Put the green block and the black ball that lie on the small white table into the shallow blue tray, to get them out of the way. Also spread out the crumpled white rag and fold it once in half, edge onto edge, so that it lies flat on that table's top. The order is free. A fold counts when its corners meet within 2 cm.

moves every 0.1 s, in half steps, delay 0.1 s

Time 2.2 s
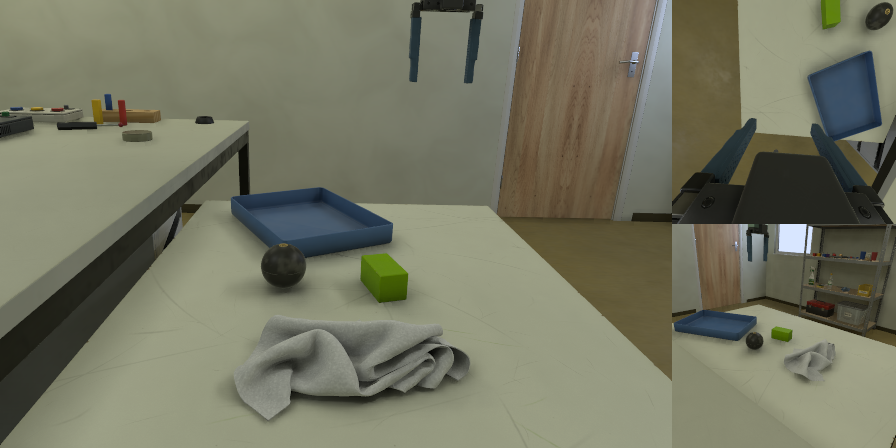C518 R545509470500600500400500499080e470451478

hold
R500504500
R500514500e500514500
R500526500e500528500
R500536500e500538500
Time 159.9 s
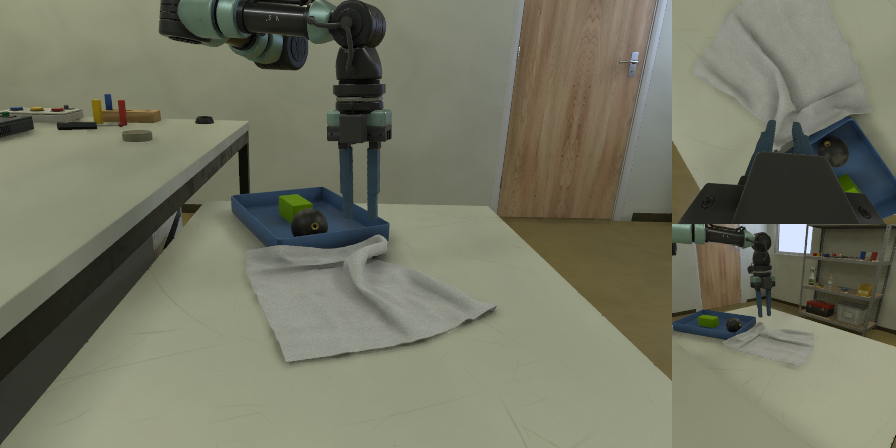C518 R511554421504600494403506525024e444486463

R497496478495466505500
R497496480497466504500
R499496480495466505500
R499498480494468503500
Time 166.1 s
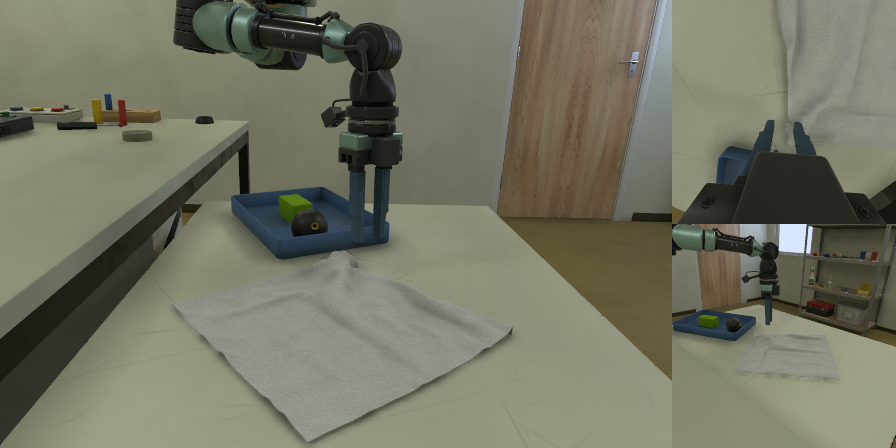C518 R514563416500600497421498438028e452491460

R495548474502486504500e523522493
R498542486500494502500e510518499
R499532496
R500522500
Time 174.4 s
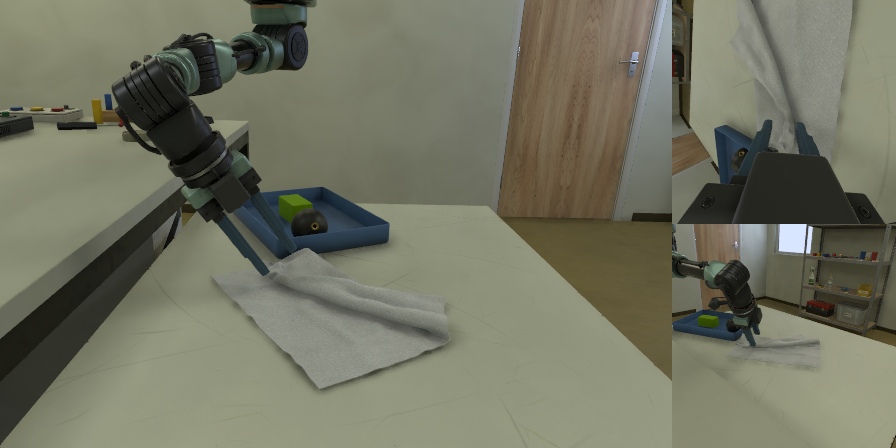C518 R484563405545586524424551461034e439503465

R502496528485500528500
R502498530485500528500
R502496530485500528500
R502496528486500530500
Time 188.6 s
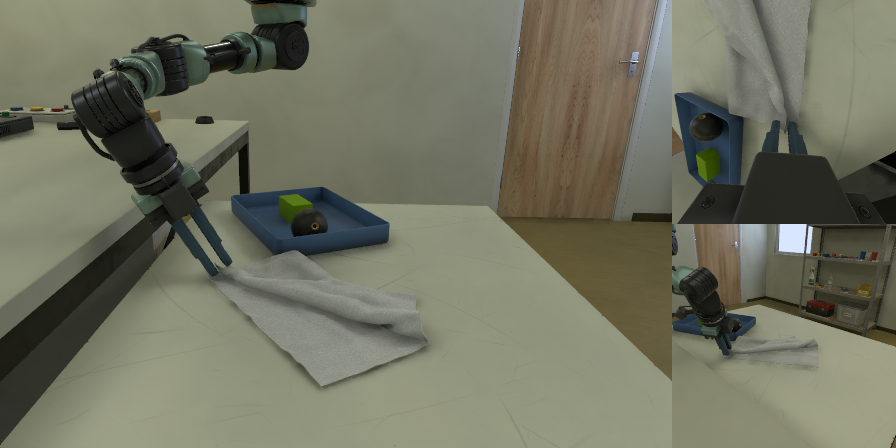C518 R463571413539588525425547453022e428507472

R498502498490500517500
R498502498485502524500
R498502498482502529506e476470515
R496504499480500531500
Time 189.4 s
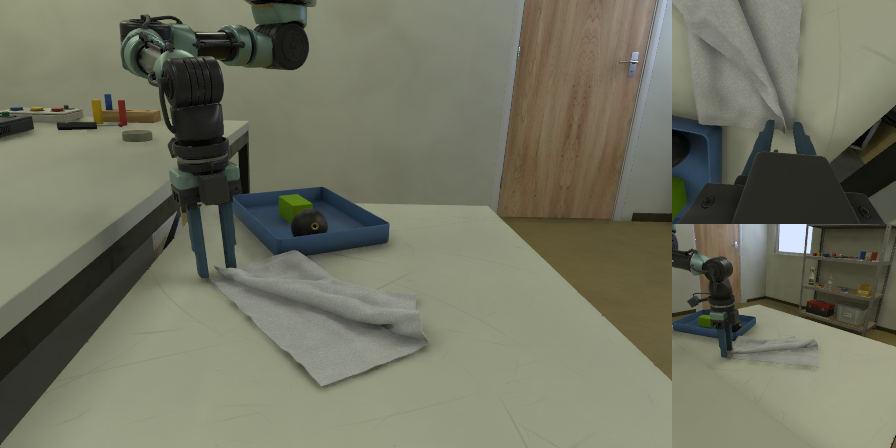C518 R462572412501600501415501448028e423497475

R487502492493500511500
R480502488499500504500
R476500485
R474498485e498496500
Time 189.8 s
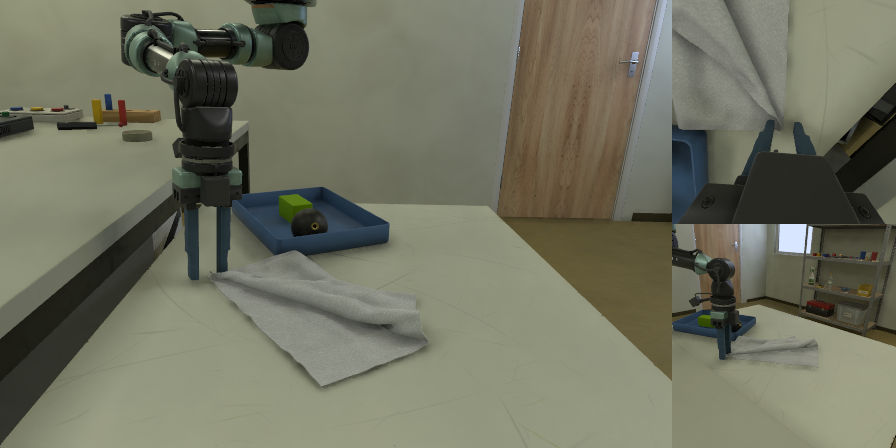C518 R458572410496600498415495448028e423497475

R476494485e500492500
R484472486
R498452488
R525444491502500498500
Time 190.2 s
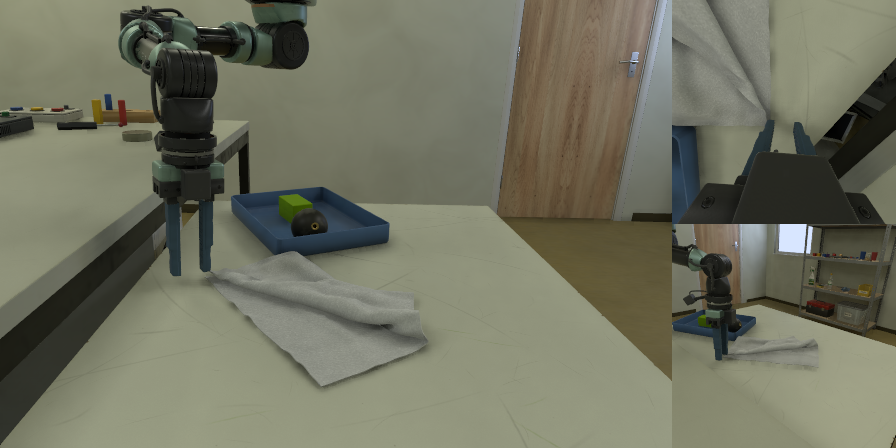C518 R455567407496600498415495448028e423494475

R550446494503500496500
R554458497503500496500e524478485
R546470500503500496500
R526484501
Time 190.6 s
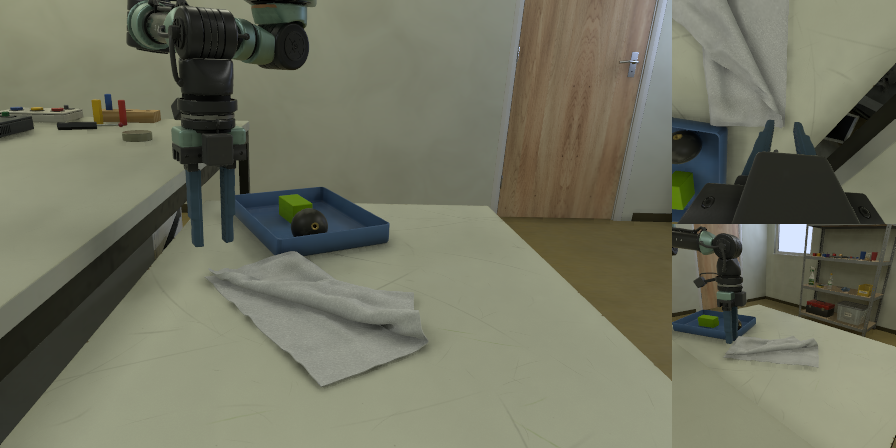C518 R465557406499600500415499448028e428489471

R508496499500500498500
hold
R500500500
R506500499500498500494
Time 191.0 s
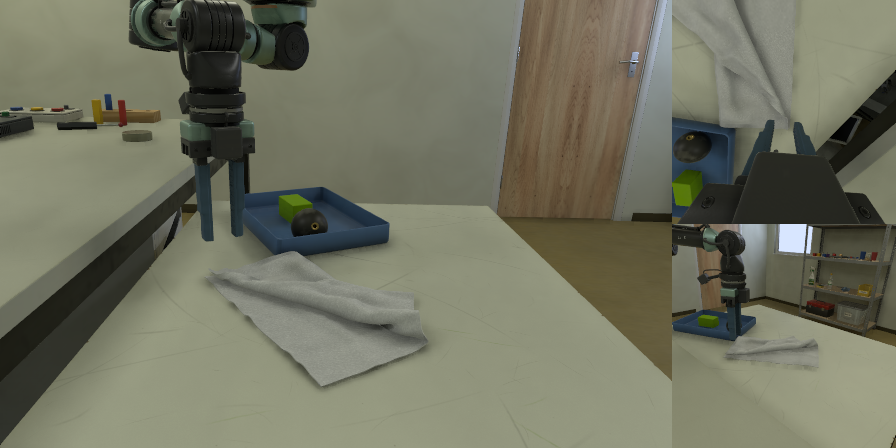C518 R466556406500600500415500448028e428489471

R528500496500490500500
R558500493500480500500
R584500491500472500500
R602498491500466500500e568498463
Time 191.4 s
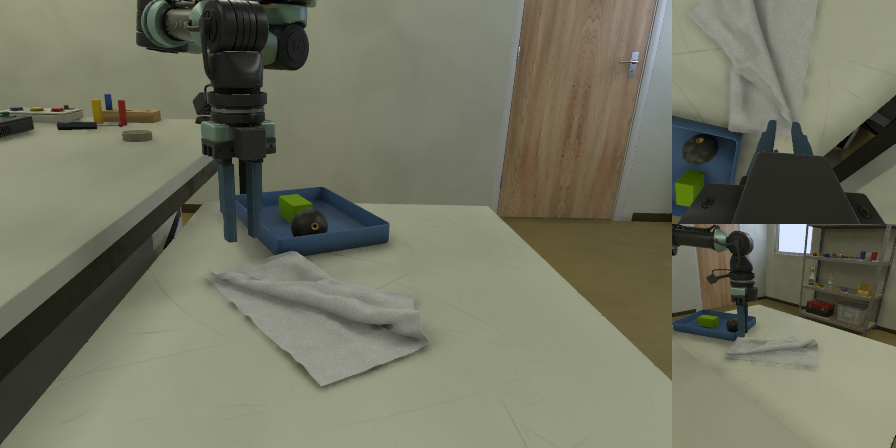C518 R478556404500600500423500436022e435490467

R608498490500464500500e574496466
R609498488500464500500e579502472
R607502488500464500500e587506473
R607508488500464500500e594510478
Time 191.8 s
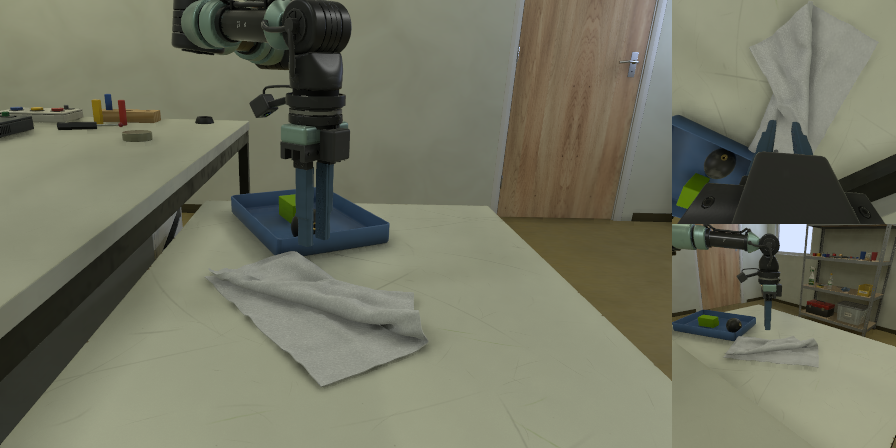C518 R502556402500600501443500418022e454490459

R603516489498464500500e591514486
R598522491498464498500e591516490
R576524494500472498500
R552520495500480500500
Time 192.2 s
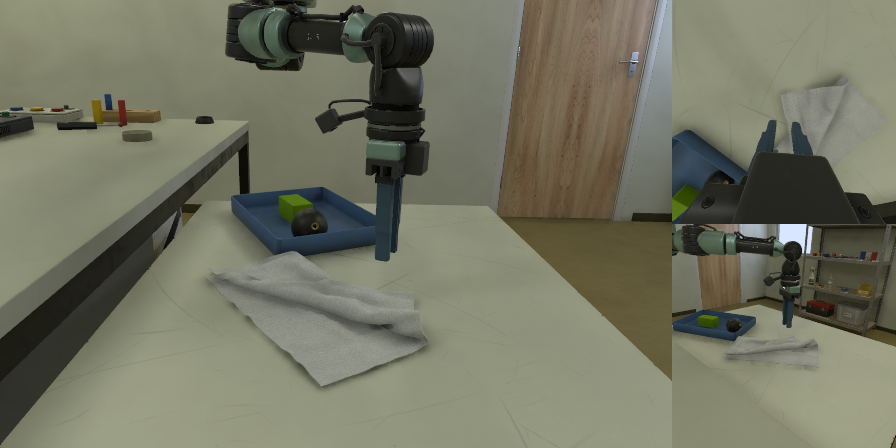C518 R523561400500600501466501406022e474494457

R528510496498490500500
hold
hold
hold
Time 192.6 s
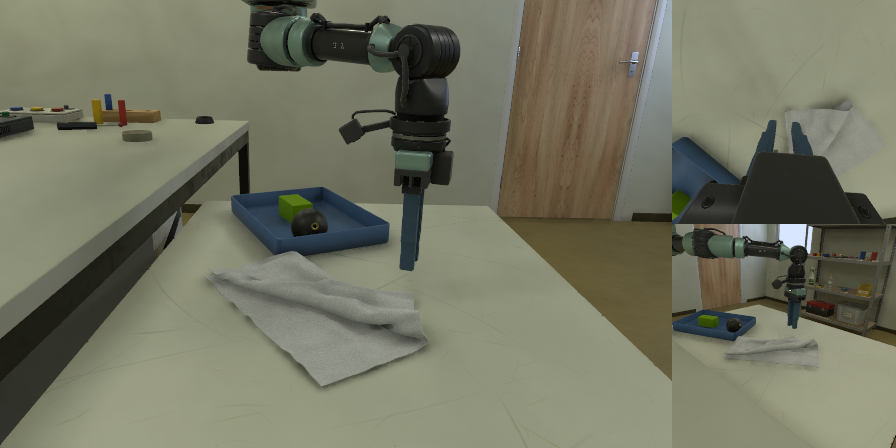C518 R526562400500600500470500404022e478495457

R499508494498490500500
R498518488496480501500
R498530486494478501500
R498536488494480501500
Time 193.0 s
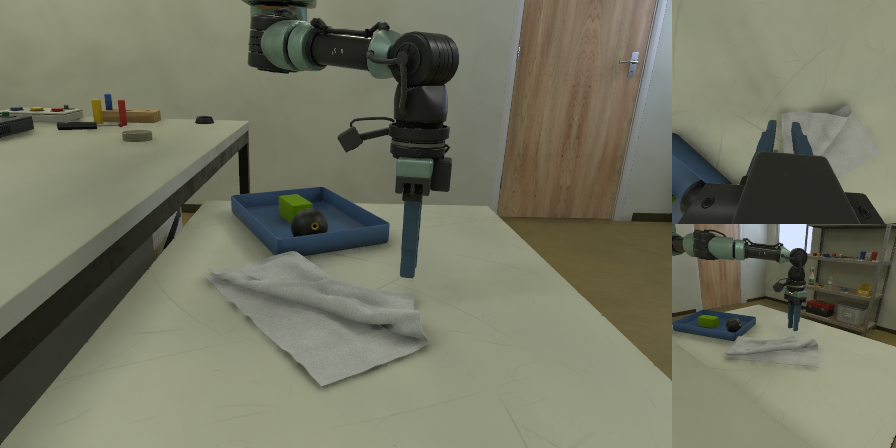C518 R526566398500600497482497402022e478497457

R499538492496486501500
R499534496
R502526500
R500518502
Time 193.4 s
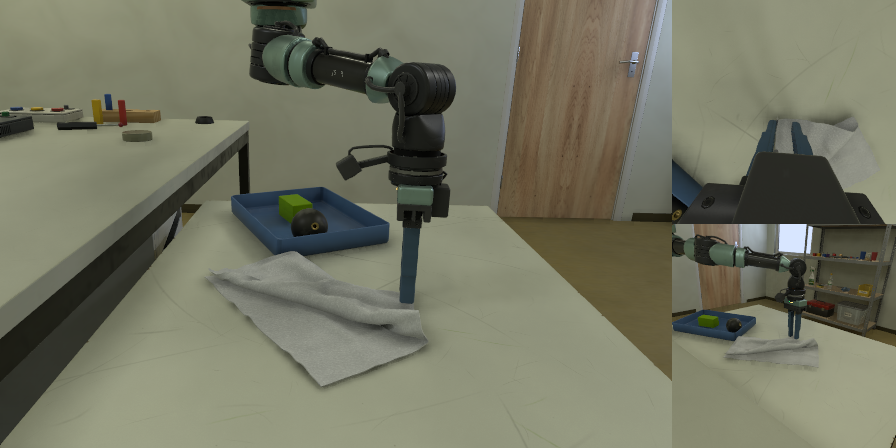C518 R526573397500600496488496401022e479501458

R500510500
hold
hold
R500504500500500500495
hold
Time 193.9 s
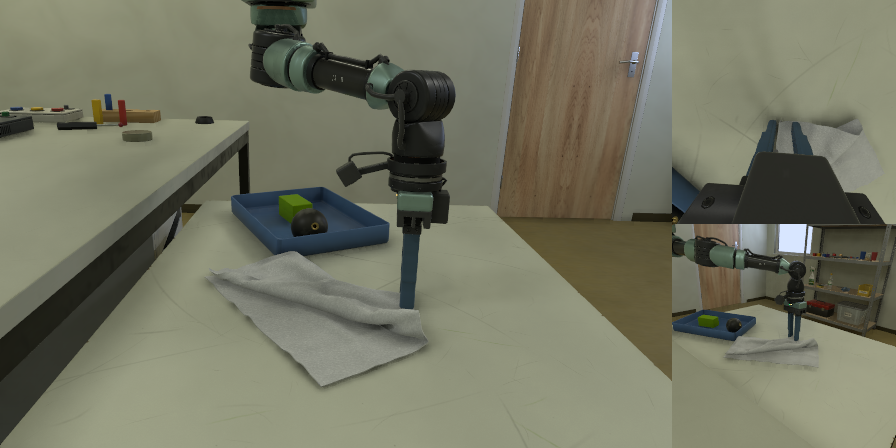C518 R526574397500600496488496401022e479502458

hold
hold
R498504500500500500494
hold
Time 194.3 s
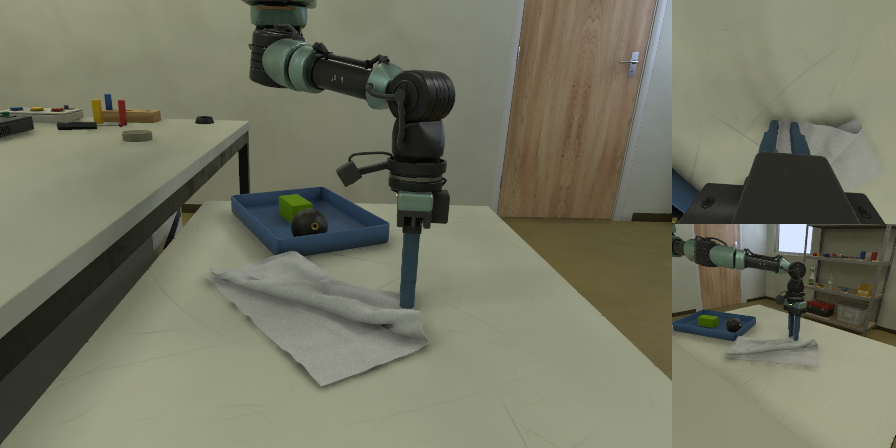C518 R526574397500600495488495401012e479502458

hold
hold
R500504500502500500494
R500504500502500500494
hold
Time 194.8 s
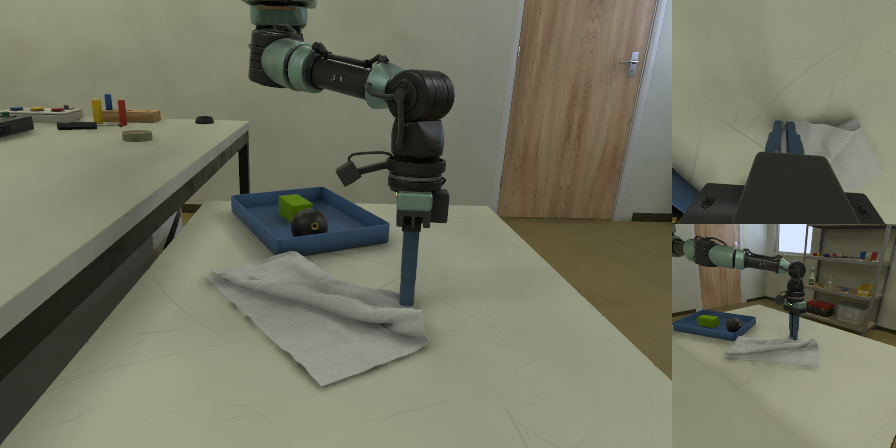C518 R526573397500600495488495401005e478501458

hold
hold
R500506500500500500490
hold
hold
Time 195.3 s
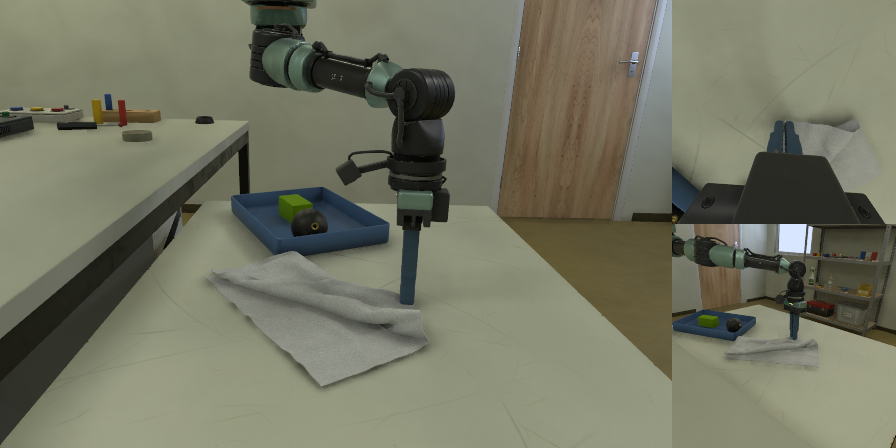C518 R526573396500600495488495401003e479501458

hold
R500510502
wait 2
R496484497501504494500
R491458491498508488500e467474494
R486440482496510482500
R483436476495514476500
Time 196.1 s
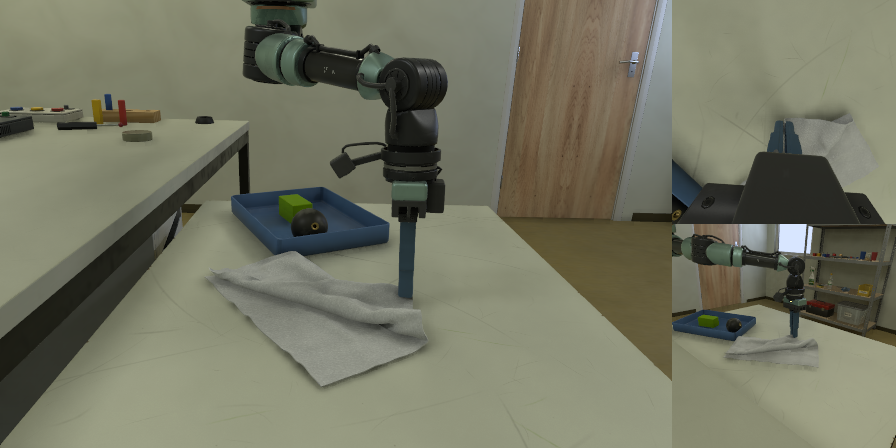C518 R525569395504600494485495401002e475499457

R480442470496516472500
R480450468494516471500
R478460467494518469500
R477468465494518469500
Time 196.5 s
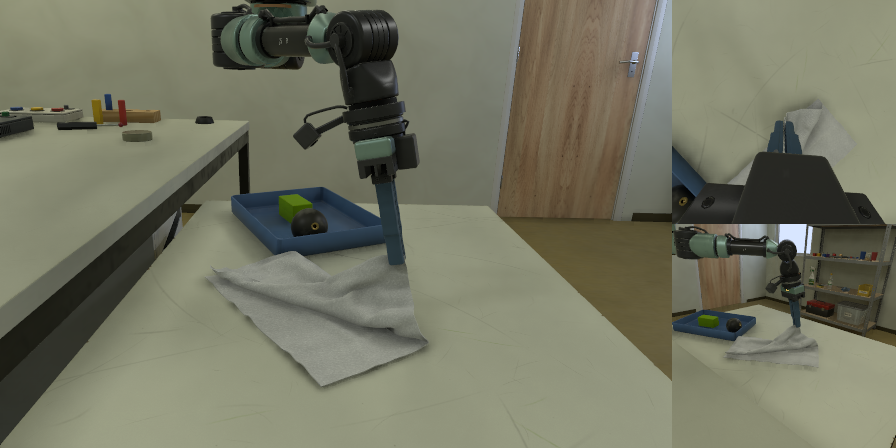C518 R520555388525596488471495404002e459496458

R479478462494518469500
R479484462492518469500e455518510
R479492462492518469500e457520512
R477498463494518469500
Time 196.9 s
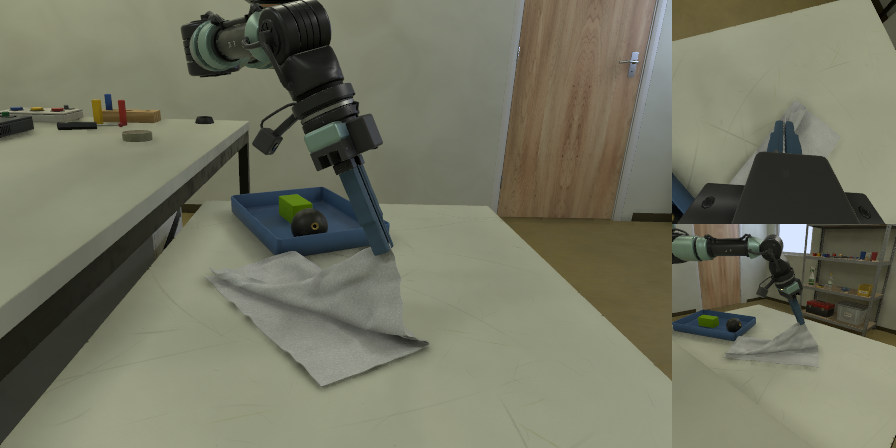C518 R515550380545587478458499409002e449500461

R477506461494518469500
R477514461492518469500
R479520460492518469500
R479522460494518469500
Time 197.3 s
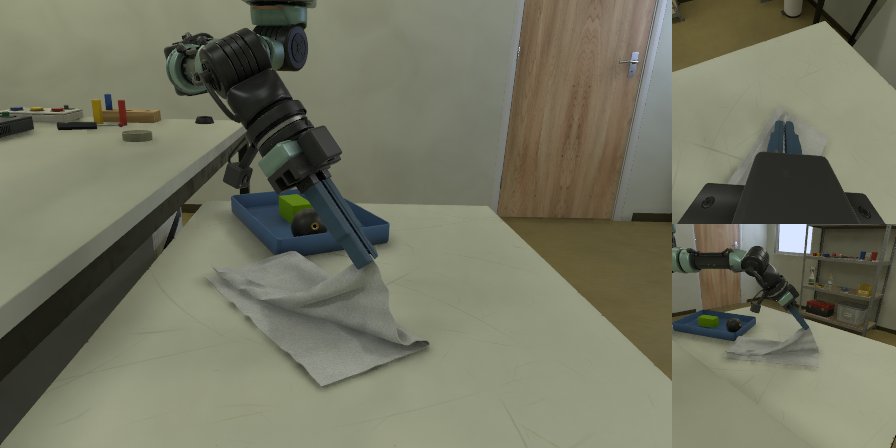C518 R511551373559574469448505415002e445507463

R477532459494518469500
R477540459492516471500
R484538468495514476500
R489528477496510484500
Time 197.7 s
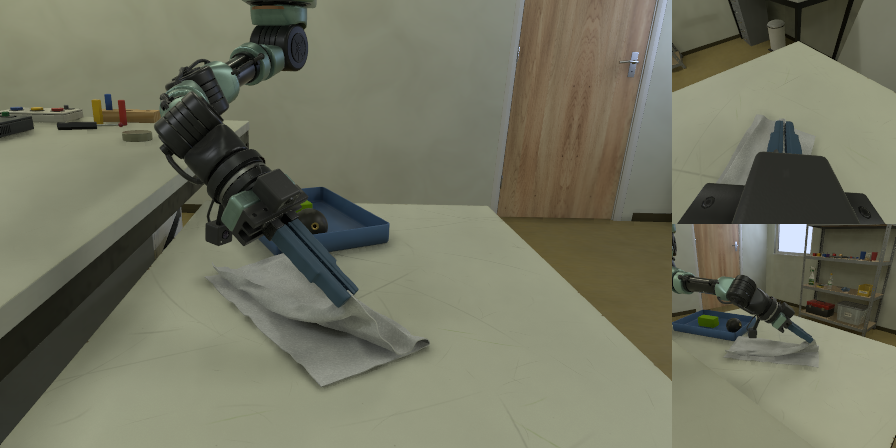C518 R506558364570557457440515422002e446518465

R494516489497506492500
R498506496
hold
hold
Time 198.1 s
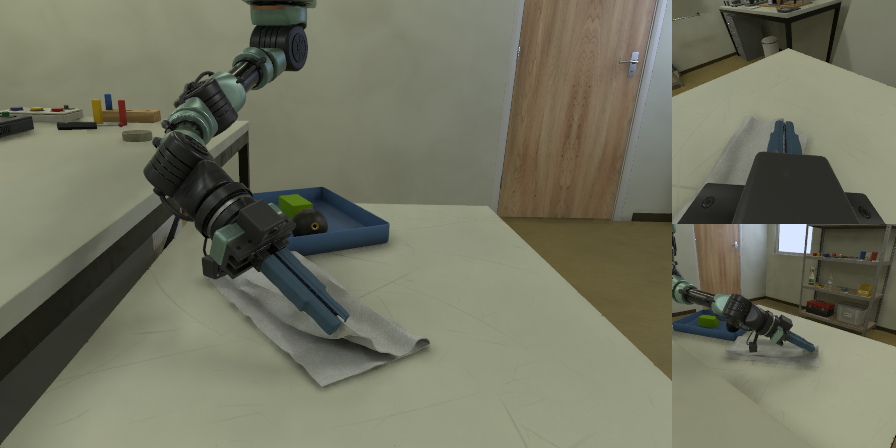C518 R504562361572551452437518424002e448522466

R500500500505506505500
R500500498508512513500
R500502498510516519500
R502504498513520521500e489460493
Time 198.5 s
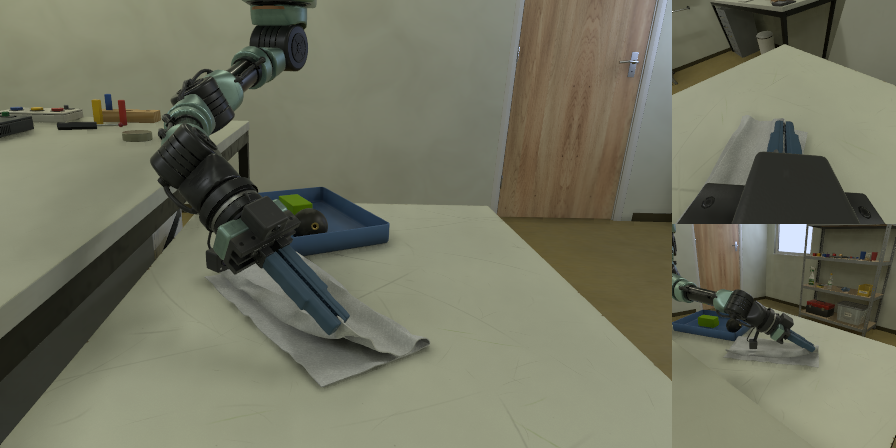C518 R504562361565557450432517429002e446520466

R500504498513522523500
R498502500513522525500
R500502500513522525500
R500502500513522523500
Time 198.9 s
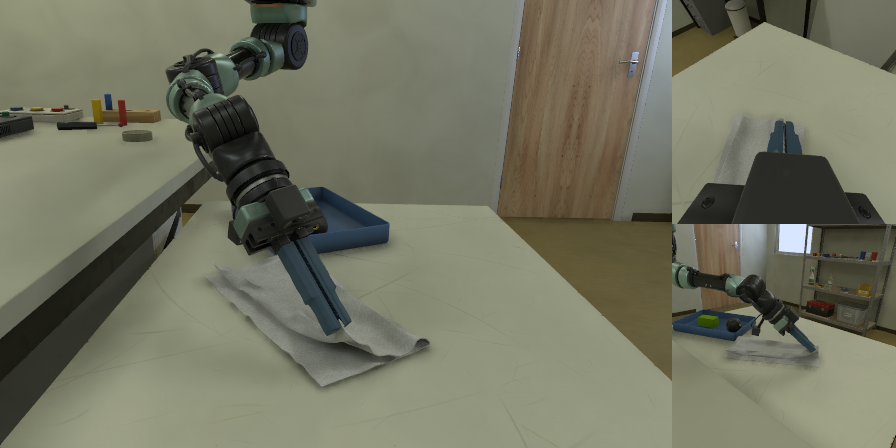C518 R504563360546572448419510443002e447509463

R500502500510518517500
R498500500507512511500
R498500500503506508500
hold
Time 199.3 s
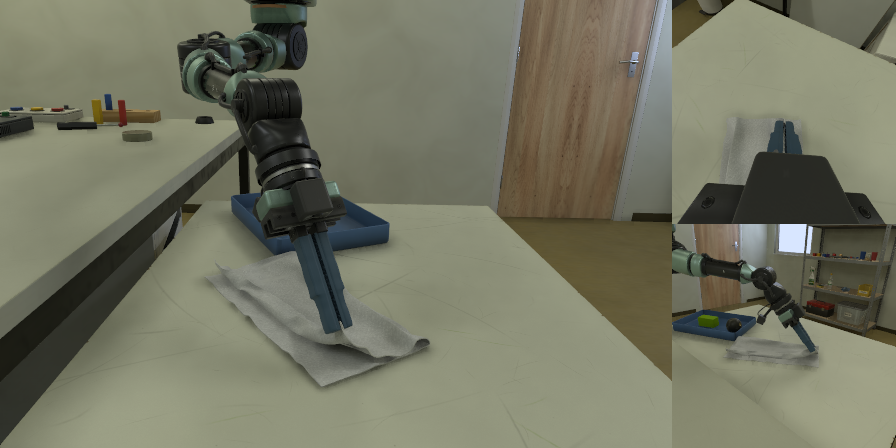C518 R504563360531580448412503453002e451505461

hold
hold
R489508489500500498500
R479516479498500496500
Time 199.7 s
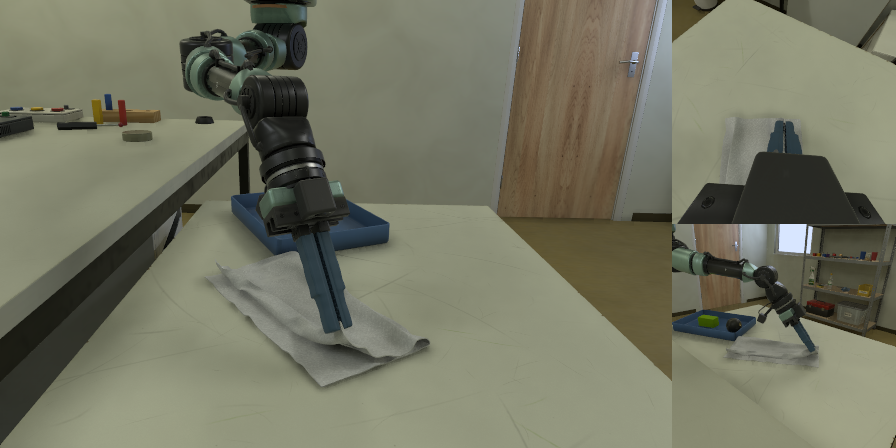C518 R504563360530580448412502453002e451504460

R479522479
R483522480
R486524484498502500500
R488524487
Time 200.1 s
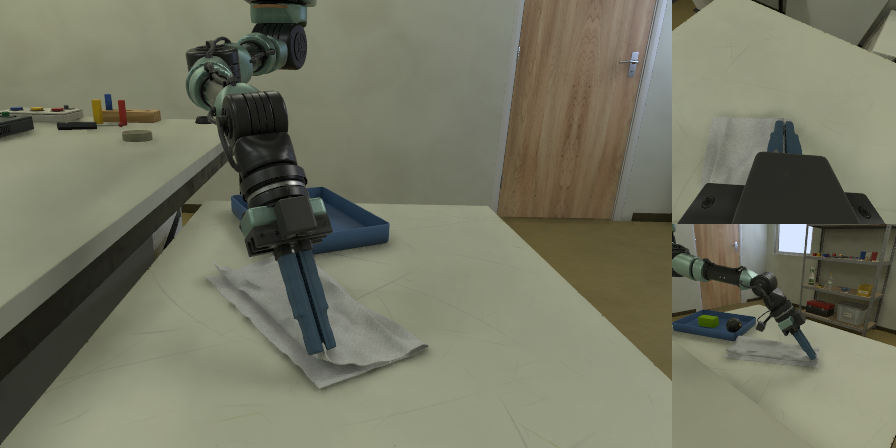C518 R499568356531579447412503453002e456509460

R491514493
hold
hold
hold
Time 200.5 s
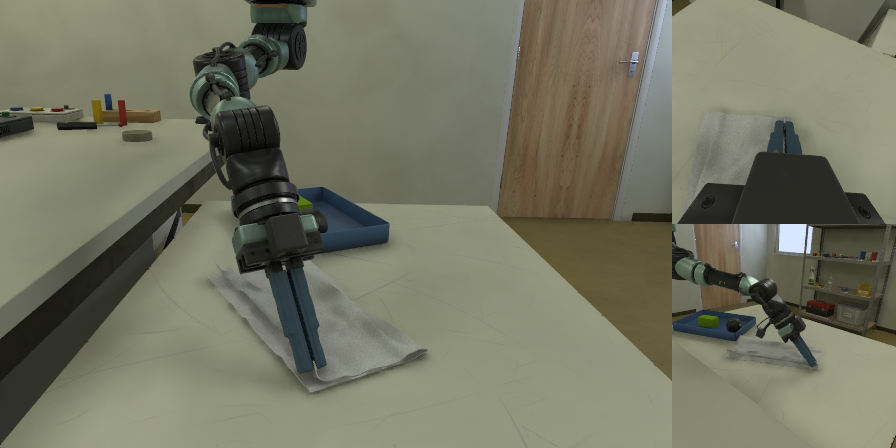C518 R498571354531579447412503453002e457510460

R500500500500500500510
hold
hold
hold
R500500500500500500512
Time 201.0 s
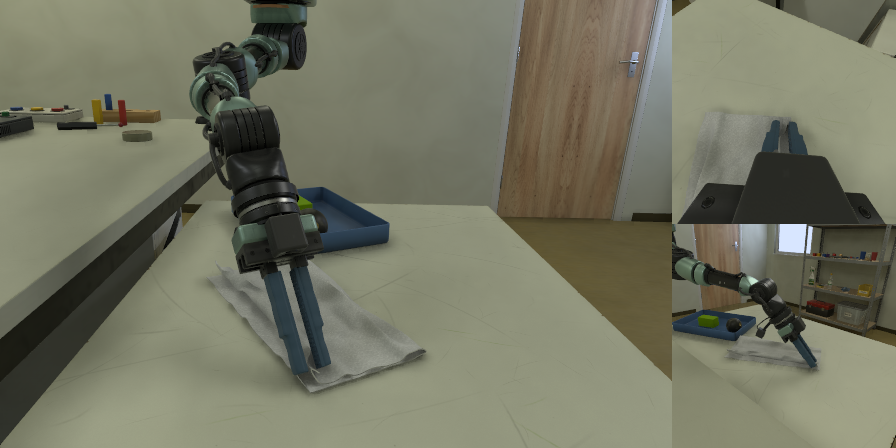C518 R498571354531579447412503453012e457510460

hold
R500500498
R497502494498502502500
R494502489497504504500
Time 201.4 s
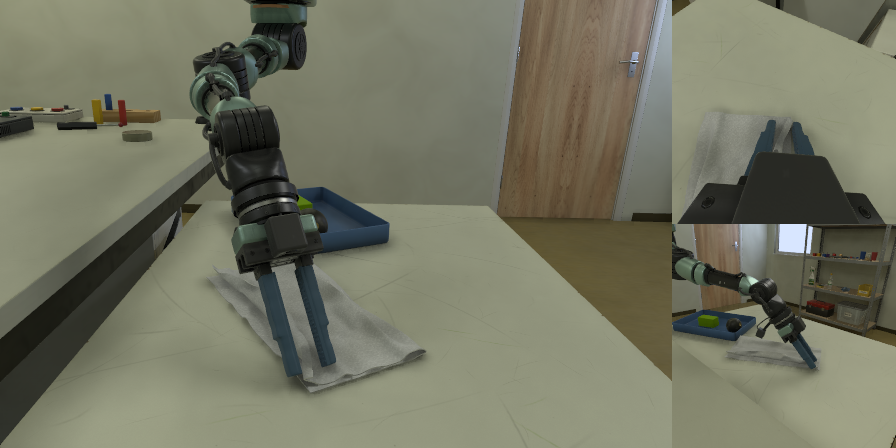C518 R498571354531579446412503454024e457510460

R486502486
R478502485498500502500
R476502485496500501500
R476498485494502501500
